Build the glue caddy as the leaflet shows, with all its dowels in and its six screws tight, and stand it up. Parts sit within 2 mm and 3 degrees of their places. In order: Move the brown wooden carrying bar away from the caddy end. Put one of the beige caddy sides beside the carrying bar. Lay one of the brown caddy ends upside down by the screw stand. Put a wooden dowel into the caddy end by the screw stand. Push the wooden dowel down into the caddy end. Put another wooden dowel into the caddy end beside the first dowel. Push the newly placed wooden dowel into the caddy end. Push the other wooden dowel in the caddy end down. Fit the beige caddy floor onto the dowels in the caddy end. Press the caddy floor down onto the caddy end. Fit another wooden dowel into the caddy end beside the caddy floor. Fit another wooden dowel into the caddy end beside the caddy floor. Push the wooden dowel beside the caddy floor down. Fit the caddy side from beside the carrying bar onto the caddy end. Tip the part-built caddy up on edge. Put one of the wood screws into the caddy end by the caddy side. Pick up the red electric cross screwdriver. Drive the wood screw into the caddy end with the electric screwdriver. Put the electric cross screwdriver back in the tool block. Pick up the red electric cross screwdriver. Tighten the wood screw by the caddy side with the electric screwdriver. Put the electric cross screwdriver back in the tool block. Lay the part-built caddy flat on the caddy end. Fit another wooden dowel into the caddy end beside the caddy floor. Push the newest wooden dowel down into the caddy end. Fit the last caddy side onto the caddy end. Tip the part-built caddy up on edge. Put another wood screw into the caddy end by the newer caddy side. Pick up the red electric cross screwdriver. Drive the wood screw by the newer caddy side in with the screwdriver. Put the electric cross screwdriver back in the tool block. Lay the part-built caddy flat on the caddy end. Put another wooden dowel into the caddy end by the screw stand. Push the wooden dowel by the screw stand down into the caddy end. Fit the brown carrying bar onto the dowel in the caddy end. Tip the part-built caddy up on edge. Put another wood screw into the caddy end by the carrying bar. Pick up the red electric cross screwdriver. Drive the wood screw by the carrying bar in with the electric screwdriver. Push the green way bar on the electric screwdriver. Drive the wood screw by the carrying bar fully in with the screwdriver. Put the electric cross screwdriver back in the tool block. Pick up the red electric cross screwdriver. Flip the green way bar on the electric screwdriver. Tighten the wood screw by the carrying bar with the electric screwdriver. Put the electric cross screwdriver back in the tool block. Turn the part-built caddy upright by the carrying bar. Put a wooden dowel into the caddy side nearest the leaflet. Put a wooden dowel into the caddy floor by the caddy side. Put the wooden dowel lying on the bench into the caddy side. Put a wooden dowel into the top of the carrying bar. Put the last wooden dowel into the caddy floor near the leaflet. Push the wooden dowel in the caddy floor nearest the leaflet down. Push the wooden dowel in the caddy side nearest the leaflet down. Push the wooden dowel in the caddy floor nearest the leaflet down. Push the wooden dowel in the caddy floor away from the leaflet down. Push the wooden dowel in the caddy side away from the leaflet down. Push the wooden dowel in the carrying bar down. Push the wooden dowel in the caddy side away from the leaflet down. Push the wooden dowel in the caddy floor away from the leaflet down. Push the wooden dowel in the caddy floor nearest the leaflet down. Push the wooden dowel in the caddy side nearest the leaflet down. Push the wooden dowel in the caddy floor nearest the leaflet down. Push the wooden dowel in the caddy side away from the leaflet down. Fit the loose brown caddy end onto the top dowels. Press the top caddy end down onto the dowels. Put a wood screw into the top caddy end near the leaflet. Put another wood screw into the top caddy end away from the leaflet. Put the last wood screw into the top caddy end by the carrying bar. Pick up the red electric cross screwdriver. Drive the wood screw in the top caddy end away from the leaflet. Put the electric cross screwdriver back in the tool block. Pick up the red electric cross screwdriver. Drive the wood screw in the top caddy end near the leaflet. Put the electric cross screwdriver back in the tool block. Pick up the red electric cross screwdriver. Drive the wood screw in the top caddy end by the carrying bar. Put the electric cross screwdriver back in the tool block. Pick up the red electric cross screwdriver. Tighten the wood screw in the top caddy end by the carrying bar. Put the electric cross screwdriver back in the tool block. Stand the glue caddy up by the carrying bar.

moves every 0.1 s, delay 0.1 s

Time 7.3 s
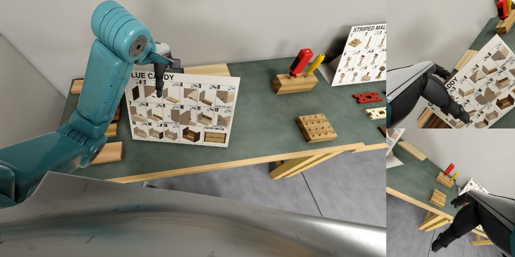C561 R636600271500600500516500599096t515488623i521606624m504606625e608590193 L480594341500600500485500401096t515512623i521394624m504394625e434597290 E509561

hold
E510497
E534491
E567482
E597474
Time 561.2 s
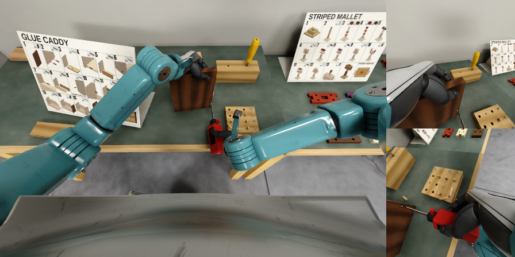C562 R523637319443557559575566508035t515520624i520570626m504571625e591566295 L511605358567574501504498400011t516465624i520438625m504439625e430591284 E500562

R501501502498500520500
R501501503498499520500
R501501503498499520500
R501501503498500519500
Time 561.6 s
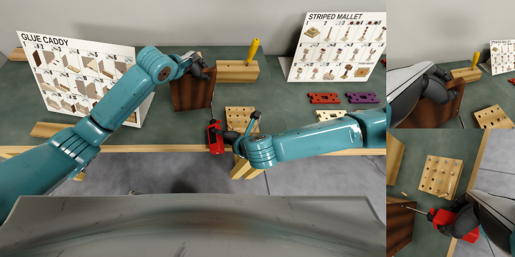C562 R523637319429541557553585506035t515520624i520570626m504571625e603565288 L511605358567574501504498400011t516465624i520438625m504439625e430591284 E500562

R501501502499500512500
hold
R499499502
hold
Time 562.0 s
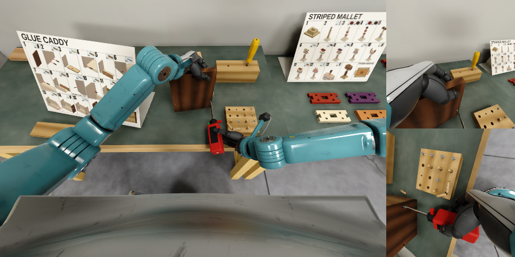C562 R523637319424531557541591505035t515520624i520570626m504571625e609566282 L511605358567574501504498400011t516465624i520438625m504439625e430591284 E500562

hold
hold
R499498501501500492500
R498497501502500485500
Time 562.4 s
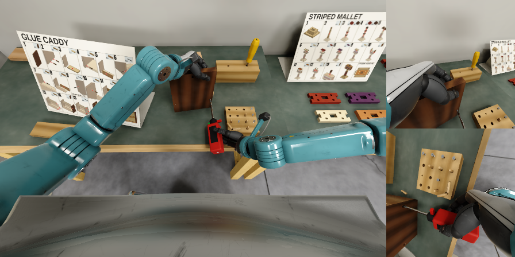C562 R523637319425534557545589505035t515520624i520570626m504571625e607565284 L511605358567574501504498400011t516465624i520438625m504439625e430591284 E500562

R498497501502500481500
R498497501503500481500
R499497501503500480500
R498497502503500480500
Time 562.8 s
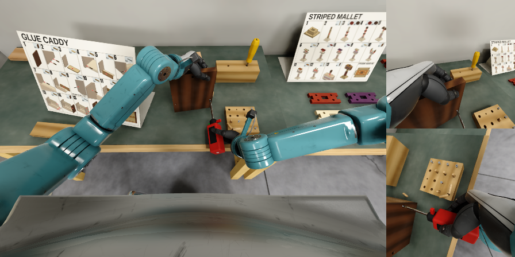C562 R523637319437552558568573508035t515520624i520570626m504571625e598565292 L511605358567574501504498400011t516465624i520438625m504439625e430591284 E500562

R497497503503500480500
R497497503503501480500
R497496502503501480500
R497496502503500480500
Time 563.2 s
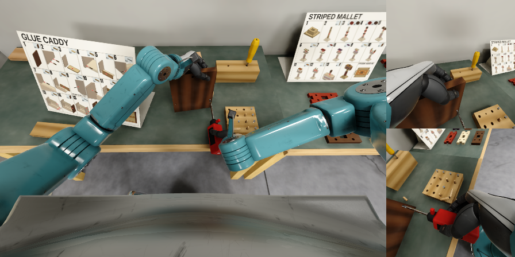C562 R522636319455565561586550510035t515520624i520570626m504571625e584566298 L511605358567574501504498400011t516465624i520438625m504439625e430591284 E500562

R497497502503500481500
R497498502503500483500
R499500502501500496500
R502501501499500511500
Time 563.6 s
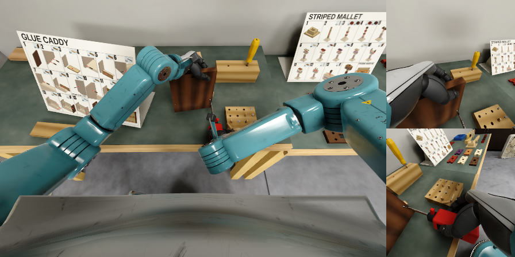C562 R522636319469572562594531511035t515520624i520570626m504571625e575567301 L511605358567574501504498400011t516465624i520438625m504439625e430591284 E500562

R504501501498500518500
R503501502498500520500
R502501502498500520500
R502501502498500520500
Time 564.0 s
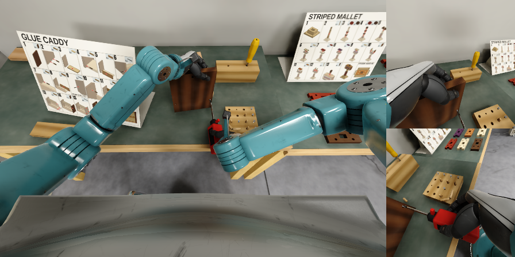C562 R522636319450562560582557509035t515520624i520570626m504571625e588566297 L511605358567574501504498400011t516465624i520438625m504439625e430591284 E500562

R502501503498500520500
R502502502498500520500
R502502503498500520500
R502501503498500520500
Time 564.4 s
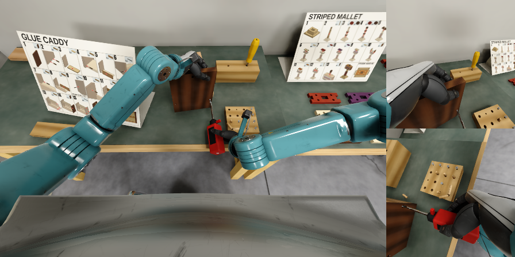C562 R523637319436549558565576507035t515520624i520570626m504571625e597565292 L511605358567574501504498400011t516465624i520438625m504439625e430591284 E500562

R502501503498500520500
R501501502498500517500
R500500502500500504500
R499498502502500490500
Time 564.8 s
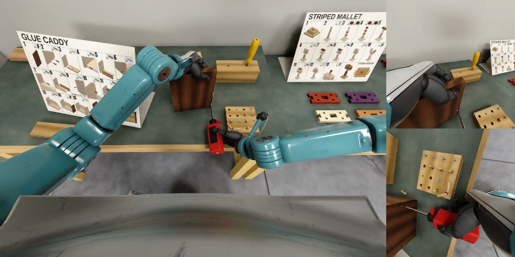C562 R523637319425534557544590505035t515520624i520570626m504571625e607565285 L511605358567574501504498400011t516465624i520438625m504439625e430591284 E500562

R498497502502500482500
R498497501502500480500
R498497501502500480500
R498497501503500481500
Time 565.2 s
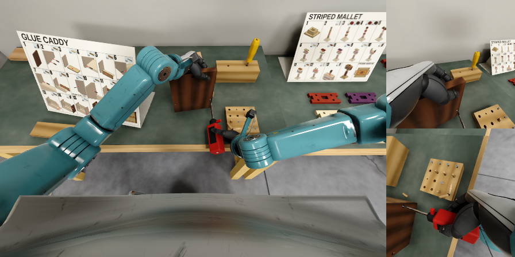C562 R523637319438552558568573507035t515520624i520570626m504571625e597565292 L511605358567574501504498400011t516465624i520438625m504439625e430591284 E500562

R498497502503500480500
R498497503503500480500
R498497503503500480500
R498497502503500480500
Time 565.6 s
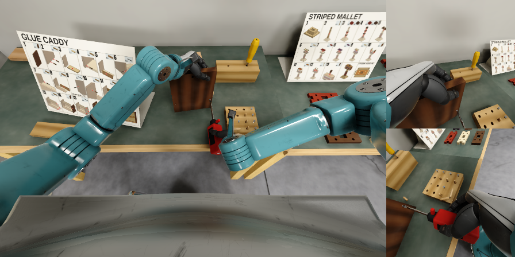C562 R523636319454565560586551510035t515520624i520570626m504571625e584566299 L511605358567574501504498400011t516465624i520438625m504439625e430591284 E500562

R497497502503500480500
R498498502503501483500
R499499502501501497500e495504499
R501501501499500511500
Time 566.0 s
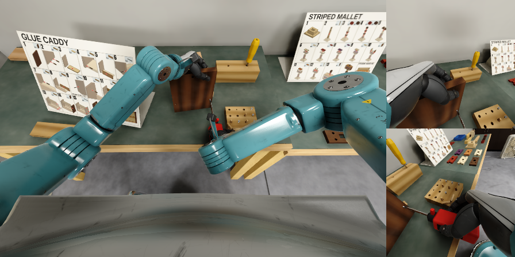C562 R522636319468571562594533511035t515520624i520570626m504571625e575567301 L511605358567574501504498400011t516465624i520438625m504439625e430591284 E500562

R503501501498500518500
R503501501498500520500
R502501501498500520500
R502501502498500520500
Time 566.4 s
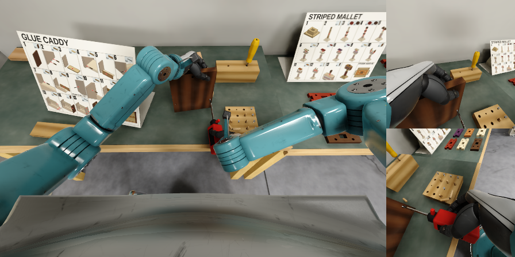C562 R523636319450562560582557509035t514520624i520570626m504571625e588566297 L511605358567574501504498400011t516465624i520438625m504439625e430591284 E500562

R501501502498500520500
R501501502498500520500
R502502502498499520500
R502502502498499520500
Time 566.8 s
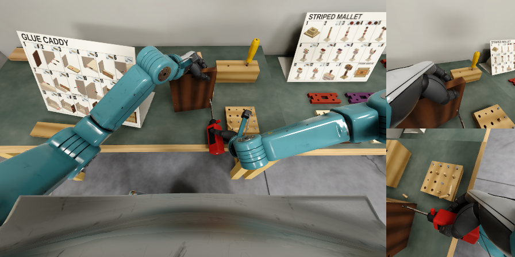C562 R522637319436549559565576507035t515520624i520570626m504571625e597565292 L511605358567574501504498400011t516465624i520438625m504439625e430591284 E500562

R502501502498500520500
R502501502498500519500
R501501502498500512500
hold
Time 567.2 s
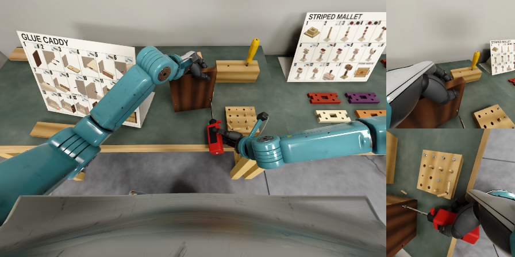C562 R523637319424532557541591504035t515520624i520570626m504571625e608565283 L511605358567574501504498400011t516465624i520438625m504439625e430591284 E500562

R500499502500500501500
R500499502
hold
R500499501 L501506499
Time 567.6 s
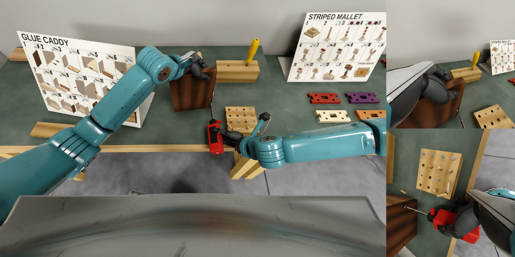C562 R523637319424531557541591504035t515520624i520570626m504571625e609565283 L511605358567574501504498400011t516465624i520438625m504439625e430591284 E500562

R500499498 L501504500t501467483i500524490m501513495
R501499493 L501503501499500500500t500488496i500508498m500504499
R502498488 L500502501t501500500i501499500m500499500
R505495488499503503500 L500502501500500500500t501500500i503498500
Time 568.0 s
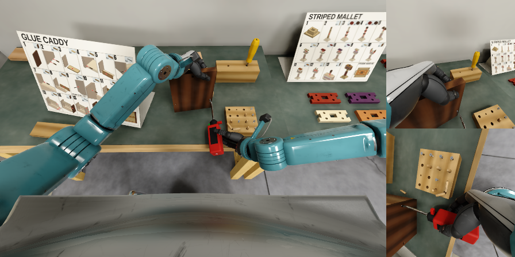C562 R523636316424531557541591504035t515520624i521570626m504571625e610566281 L511605358567574501504497400014t516467624i519438625m503438625e430591284 E500562

R507492491497506506500 Li501499500
R508490495496508508500 Lt500499499i501499500m500499500
R508488500497509509500 L499500500t500502499i501496500m500496500
R508487502497509509500 L496496500t499511499i501490500m500491500
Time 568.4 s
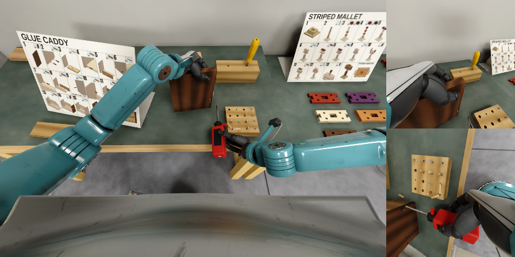C562 R527632314428526564531595496035t515520624i521570626m504571625e614565276 L511605359567574500504497400018t517469624i520436625m503436625e430591284 E500562

R507487502496509509500 L491490501t499507500i501495500m500496500
R507487501496509509500 L486483501t499509501i500492501m501493500
R507487501496509509500 L483481501t499509501i500490501m501491500
R507488502496509509500 L486483501502503502500i500492500
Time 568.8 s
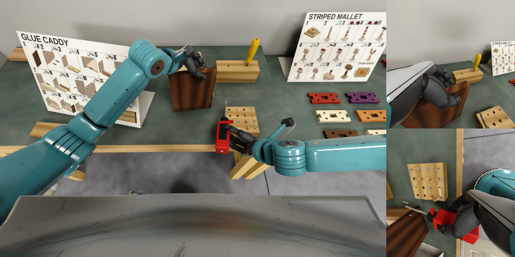C562 R530626315434521572517598487035t515520624i521570626m504571625e618563272 L506599359567574501504497400039t515480624i521425626m504427625e426589285 E500562

R506489505496509509500 L491488501503507503500i500497500
R505491506496509509500 L495492502504509504500i500501500m500499500
R503492507497509509500 L496495503505510505500
R502492508497510509500 L496495503506510505500
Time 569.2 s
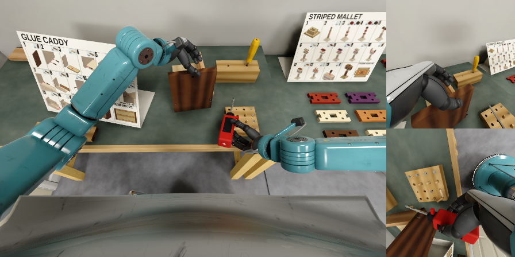C562 R533622318442517580502598481035t516520624i521570626m504571625e621562269 L503596360562578497492503400047t515484624i521422626m504422625e422585287 E500562

R503491509496510509500 L497494503506510505500
R503490509496509509500 L497494502505510505500
R503490509497509509500 L497494502505510505500
R503491509497509509500 L498495502505510505500
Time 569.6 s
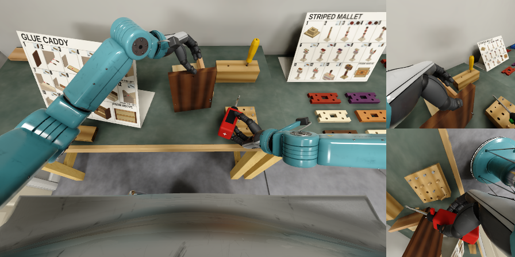C562 R534618322452514586486596476035t516520624i521570626m504571625e622561268 L501593361556583495477510403047t515484624i521422626m504422625e420581290 E500562

R502491509496509509500 L498494503505510505500
R502491509496509509500 L497495503505510505500
R502491508497509509500 L497494503506510505500
R503490508497509509500t502534489i499476492m501487495 L497495502505510505500
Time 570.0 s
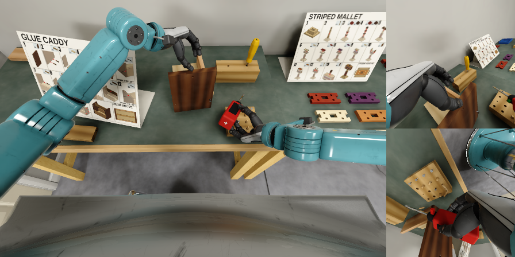C562 R536615326462513592470592474035t516520624i521570626m504571625e622561267 L500591362548587494462516409047t515484624i521422626m504422625e419577293 E500562

R503490508496509509500 L497495502505510505500
R502491509496509508500 L497495502505510505500
R502491509497509508500 L497495502505510505500
R503491509497509509500 L497494502506510505500
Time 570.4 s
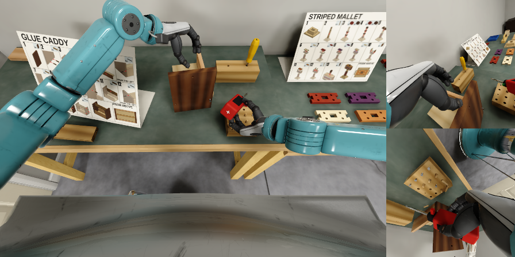C562 R537611330473514595455585474035t515520624i520570625m504571625e622561267 L498589363541591495447519417047t515484624i521422626m504422625e418573296 E500562

R504490509496509509500 L497494502506510505500
R503490509496509509500 L497494502505509505500
R503491509497509508500 L498495502504509505500
R502495506498506505500 L499497501503506503500
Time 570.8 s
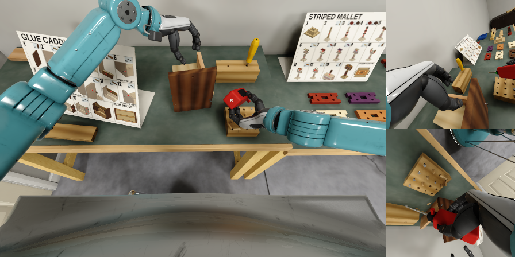C562 R539607334483517597442578476035t515520624i520570625m505571625e622560267 L497587364534594496436520426047t515484624i521422626m504422625e418570297 E500562

hold
hold
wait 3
R499499499
hold
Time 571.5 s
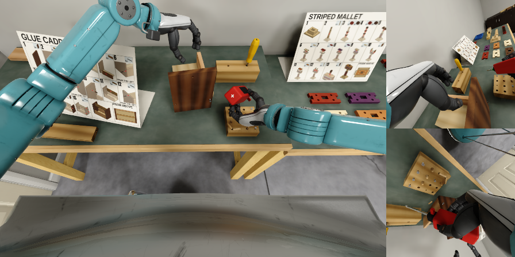C562 R539607335486518597439576477035t516520624i520570625m505571625e622561267 L497586364532595497433521429047t515484624i521422626m504422625e418569298 E500562

hold
hold
R501495503499504504500 L500498500501503502500
R502492507497508508500 L499497501503505503500
R502490509496509509500 L499497501503504502500
